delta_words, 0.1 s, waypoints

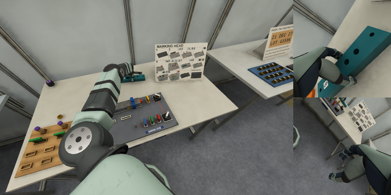R 542 471 -183, 0 100 0, -25 0 97, 51, tips 12 8 104, 20 71 105, 5 71 105, -8 34 56. L -129 633 720, 0 100 0, 14 0 -99, 62, tips 12 -3 105, 20 -77 106, 5 -78 105, -9 -34 55. Base. Head 40 52. Camera 654, 0 78 62, 100 0 0

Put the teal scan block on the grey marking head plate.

R right 0 close 1t500499500i500500500m500500500r500500500 L right 0 close 1t500500499i500502500m500503500r500500501 B500500500 E498500
